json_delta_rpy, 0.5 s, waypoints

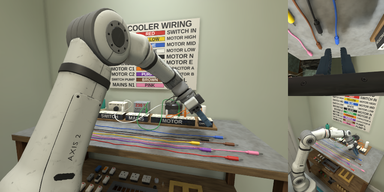R 545 -333 65, -3 -64 -77, 100 -3 -1, 17. Camera -55 -208 248, 97 22 -14, 22 -97 0

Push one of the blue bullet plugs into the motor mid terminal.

{"arm": {"position": {"x": 1.2, "y": -40.6, "z": -49.8}, "rotation": {"roll": -0.3, "pitch": -0.5, "yaw": -0.1}}}
